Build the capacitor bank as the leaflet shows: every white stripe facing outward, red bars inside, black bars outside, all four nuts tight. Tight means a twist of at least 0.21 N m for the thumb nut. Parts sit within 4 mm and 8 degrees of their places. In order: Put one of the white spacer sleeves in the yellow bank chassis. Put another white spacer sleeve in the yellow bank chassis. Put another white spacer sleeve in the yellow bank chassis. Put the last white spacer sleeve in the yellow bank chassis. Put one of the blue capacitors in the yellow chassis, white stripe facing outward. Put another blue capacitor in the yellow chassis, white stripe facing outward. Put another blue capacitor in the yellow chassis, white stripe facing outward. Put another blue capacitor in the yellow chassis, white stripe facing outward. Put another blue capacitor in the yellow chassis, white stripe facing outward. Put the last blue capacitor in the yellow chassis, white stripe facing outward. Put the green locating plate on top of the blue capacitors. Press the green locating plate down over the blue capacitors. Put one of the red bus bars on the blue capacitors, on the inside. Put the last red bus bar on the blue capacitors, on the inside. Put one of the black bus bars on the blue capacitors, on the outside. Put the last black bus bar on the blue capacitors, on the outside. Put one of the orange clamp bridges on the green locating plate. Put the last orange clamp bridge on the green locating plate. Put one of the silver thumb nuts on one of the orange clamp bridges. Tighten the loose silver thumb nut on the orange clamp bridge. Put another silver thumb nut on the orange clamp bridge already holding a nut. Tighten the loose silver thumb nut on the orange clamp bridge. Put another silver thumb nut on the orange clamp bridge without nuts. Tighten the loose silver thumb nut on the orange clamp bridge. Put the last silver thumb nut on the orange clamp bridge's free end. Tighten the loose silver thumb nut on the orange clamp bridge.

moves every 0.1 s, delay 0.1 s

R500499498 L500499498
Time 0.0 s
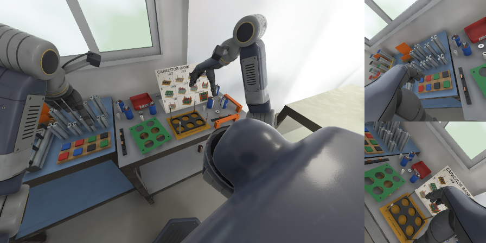C545 R519566368500600500425500566096t515488623i521606624m504606625r487607622l472604602e573580333 L416566327500600500575500433096t515512623i521394624m504394625r487393622l472396602e410569259 E452545

hold
Ri501500500r500489501l500498501
Ri502500500m501500500r500458494l502476507
Rm502500500r502436467l506446496
Rr503449447l507439468
Ri501500500r502476456l504462454
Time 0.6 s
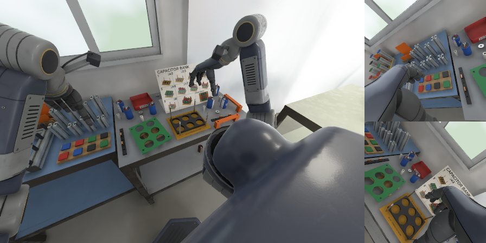C545 R519566368500600500425500566096t515488623i523605624m505606625r488551603l476564606e573580333 L416566327500600500575500433096t515512623i521394624m504394625r487393622l472396602e410569259 E452545

Rl502488463
Rl500500483
Rt500501500i500499500m500499500r500501495l501500494
R494503501500501500500t500509501i500488501m500491500e501501499
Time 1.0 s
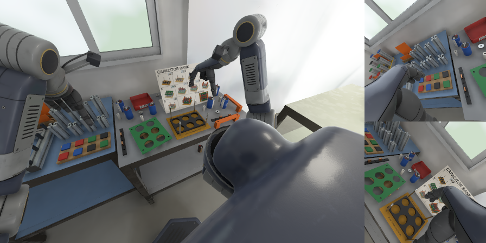C545 R519566368500600500425500566096t515488623i524605624m506606625r490540569l478539560e573580333 L416566327500600500575500433096t515512623i521394624m504394625r487393622l472396602e410569259 E452545

R486510504499502501500t500511501i500485501m500488500e502501498
R476518509498504502500t500515501i500487500m500488500r500500499e505499496
R467524513498506503500t500513500i500489500m500488500e499502500
R462527515498507503500t500513500i500488500m500488500e488509507
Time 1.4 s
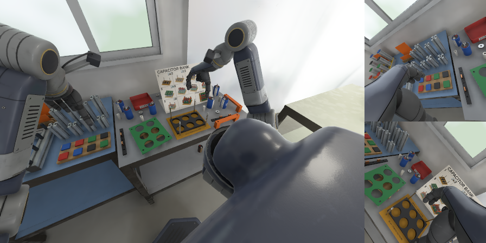C545 R509573372498600497429500571071t515504624i524588625m506592625r490540566l479539559e573580332 L416566327500600500575500433096t515512623i521394624m504394625r487393622l472396602e410569259 E452545

R459528515498507503500t500514500i500487500m501488500e481512511
R458528515498507503500t500513500i500488500m501488500e480514511
R459529515498507504500t500510500i500495500m500489500e478515510
R460529514498507504500t500502500i500496500m500495500e476514510
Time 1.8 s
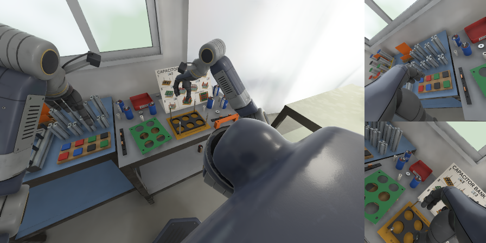C545 R492586379493599493437501578041t515519624i524574625m507576625r490540566l479539559e565586337 L416567327500600500575500433096t515512623i521394624m504394625r487393622l472396602e410569259 E452545

R460528514498507504500t500502500m500496500e476513509
R460528515499507504500t500502500i500497500e471518508
R459528515499507504500t501512498i500493499m500494498r500500497l500501498
R459528515498507503500t500503500i500498500m500498500r500500499l500501500
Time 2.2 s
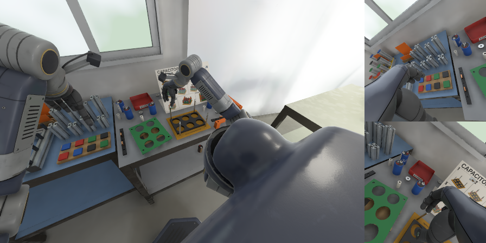C545 R476597385487599491444500583036t515521624i524571625m507573625r490540566l479539559e553592340 L416566327500600500575500433096t515512623i521394624m504394625r487393622l472396602e410569259 E452545

R459527516498507503500t500498500i500502500m500501500r500500501l500500501
R459528515499507504500
R459528513499508504500r500500501
R460528513499508504500e472506503
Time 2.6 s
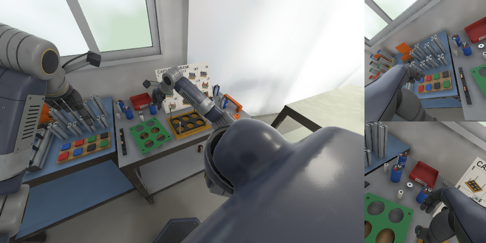C545 R458609392481598489453501588035t515522624i524572625m507572625r490540566l479539560e541596342 L416566327500600500575500433096t515512623i521394624m504394625r487393622l472396602e410569259 E452545

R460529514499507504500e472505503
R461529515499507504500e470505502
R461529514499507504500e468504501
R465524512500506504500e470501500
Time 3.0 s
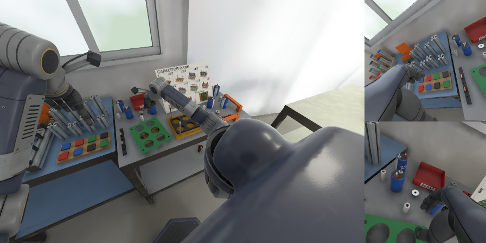C545 R441622398475596489462501593036t515521624i524572625m507573625r490540566l479539560e528597344 L416566327500600500575500433096t515512623i521394624m504394625r487393622l472396602e410569259 E452545

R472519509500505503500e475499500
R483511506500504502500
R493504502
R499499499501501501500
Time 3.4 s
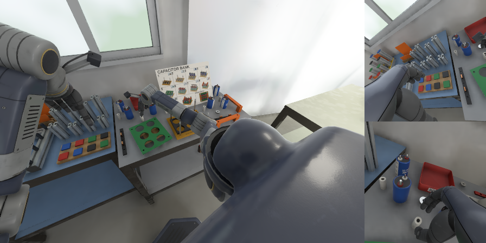C545 R430629402471595489468501595036t515521624i524572625m507573625r490540566l479539560e521597344 L416567327500600500575500433096t515512623i521394624m504394625r487393622l472396602e411569259 E452545

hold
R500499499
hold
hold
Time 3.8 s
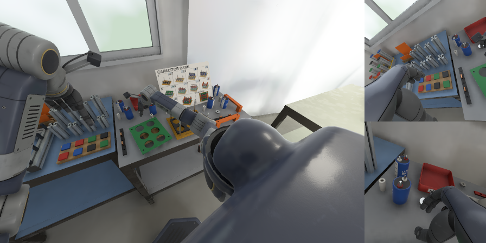C545 R430629402470595490469500595036t515521624i524572625m507573625r490540566l479539560e521597343 L416566327500600500575500433096t515512623i521394624m504394625r487393622l472396602e410569259 E452545

R502495499500503500500
R505490499500508500500
R507486499501512500500
R509484499501515500500
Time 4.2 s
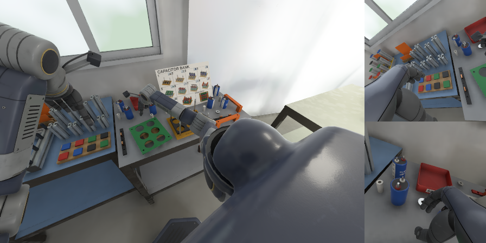C545 R432627403470595493476500597036t515521624i524572625m507573625r490540566l479539560e521597344 L416566327500600500575500433096t515512623i521394624m504394625r487393622l472396602e411569259 E452545

R510484499500517500500
R510486499500517500500
R509490499500517500500
R509493499500517500500
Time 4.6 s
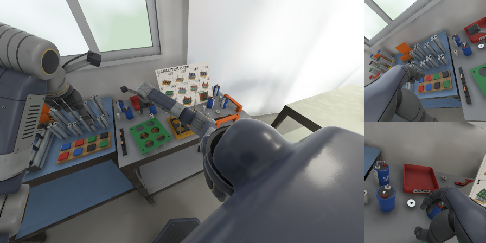C545 R436620404468595502505500600036t515521624i524572625m507573625r490540566l479539560e520596344 L416566327500600500575500433096t515512623i521394624m504394625r487393622l472396602e411569259 E452545

R509496499500517499500e492495502
R508498499500517499500e492494502
R509501500500517500500
R509504500500517500500
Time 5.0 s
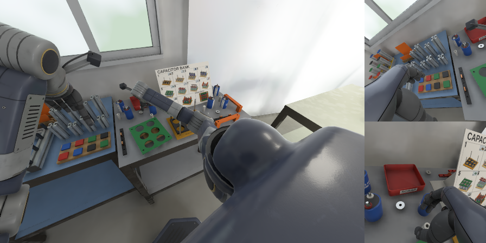C545 R440620404470595509527500596036t515521624i524572625m507573625r490540566l479539560e517595344 L416566327500600500575500433096t515512623i521394624m504394625r487393622l472396602e411569259 E452545

R509508499500517500500
R509511499500517500500
R509513499500517499500
R508513499500516499500
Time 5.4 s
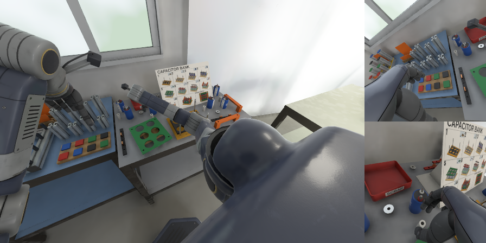C545 R444625405474595517554500584036t515521624i524572625m507573625r490540566l479539560e513596343 L416567327500600500575500433096t515512623i521394624m504394625r487393622l472396602e411569259 E452545

R507511499500514500500
R506509499500510500500
R503505499500505500500
R501501499500502500500
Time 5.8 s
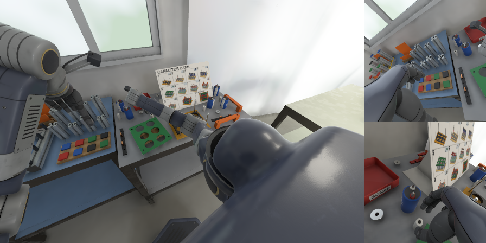C545 R447629405476595521566500575036t515521624i524572625m507573625r490540566l479539560e511597342 L416567327500600500575500433096t515512623i521394624m504394625r487393622l472396602e411569259 E452545

hold
hold
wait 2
R501498497
hold
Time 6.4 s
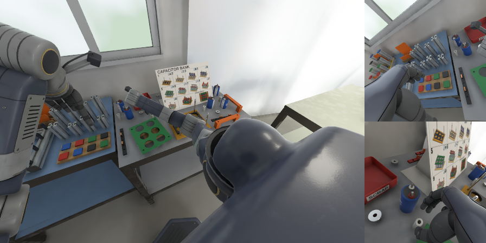C545 R447629405477595521566500575036t515521624i524572625m507573625r490540566l479539560e510597342 L416567327500600500575500433096t515512623i521394624m504394625r487393622l472396602e411569259 E452545

hold
hold
R500509498
R500518498e500504498
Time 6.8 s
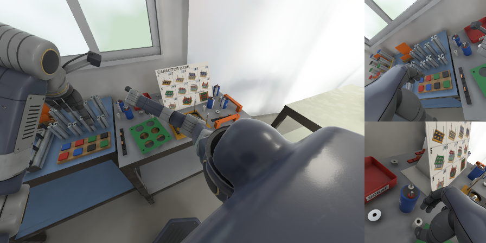C545 R447630405477595521566500575036t515521624i524572625m507573625r490540566l479539560e511598341 L416567327500600500575500433096t515512623i521394624m504394625r487393622l472396602e411569259 E452545

R500520498
R501517499
R500510499
hold
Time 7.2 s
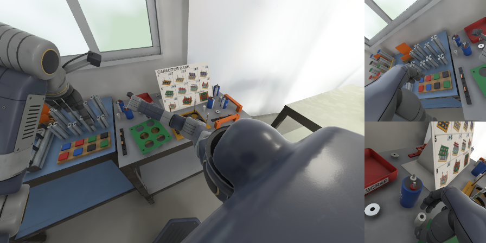C545 R447638405477595521566500575036t515521624i524572625m507573625r490540566l479539560e511600340 L416566327500600500575500433096t515512623i521394624m504394625r487393622l472396602e411569259 E452545

hold
hold
Rt500504500i500496500m500496500
Rt500505500
Ri500496500m500495500
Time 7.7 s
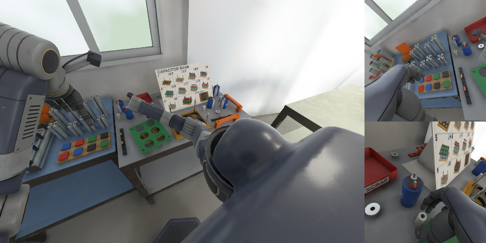C545 R447638405477595521566500575031t515524624i524569625m507570625r490540566l479539560e511600340 L416566327500600500575500433096t515512623i521394624m504394625r487393622l472396602e411569259 E452545

Rt500504500i500495500m500495500
Rt500504500m500495500
Ri500495500m500495500
Rt500504500i500495500m500495500
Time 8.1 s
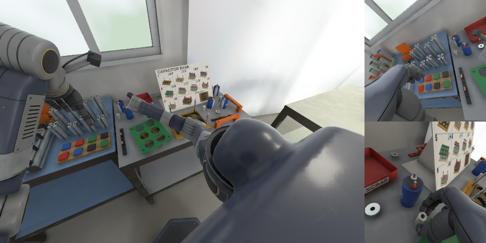C545 R447638405477595521566500575021t515528624i524564625m507564625r490540566l479539560e511600340 L416566327500600500575500433096t515512623i521394624m504394625r487393622l472396602e411569259 E452545

Rt500504500i500495500m500495500
Ri500495500m500495500
Rt500504500i500495500m500495500
Rt500499500i500500499m500495500
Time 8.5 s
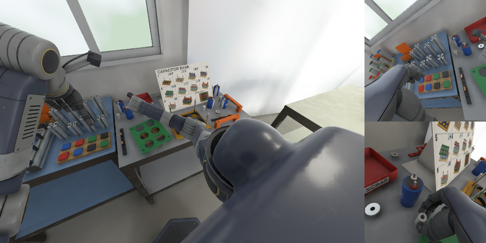C545 R447638405477595521566500575013t515531625i524560626m507558625r490540566l479539560e511600340 L416566327500600500575500433096t515512623i521394624m504394625r487393622l472396602e411569259 E452545

Rm500495500
Rt500505499i499496499m500499499
Rt501513497i499493499m499498498r500500497l500500498
Rl501500497
